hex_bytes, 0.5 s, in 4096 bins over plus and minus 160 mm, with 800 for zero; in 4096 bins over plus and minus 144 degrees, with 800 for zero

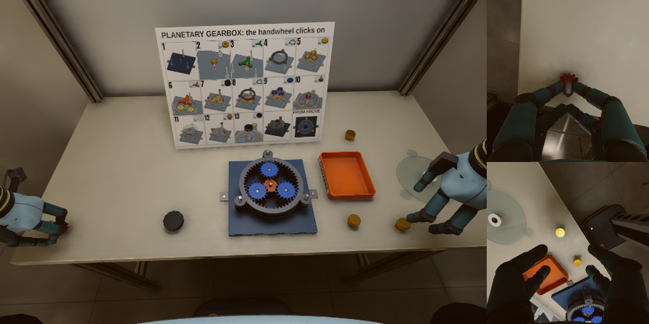R 337 403 178, -1 100 0, -53 0 -85, 57, tips 18 -37 131, 19 37 131, -19 36 131, -19 -36 131. L -411 500 161, 0 100 0, 96 0 28, 9, tips 19 13 130, 19 -12 131, -19 -8 129, -19 4 128. Base. Head -1 56. Camera 539, 0 83 56, 100 0 0

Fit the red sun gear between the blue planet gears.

8018057FE8008008007DD800800800800800800800800800800800800792CFF5998018018AFFFF800800800800800800800800800800800800800800800800800
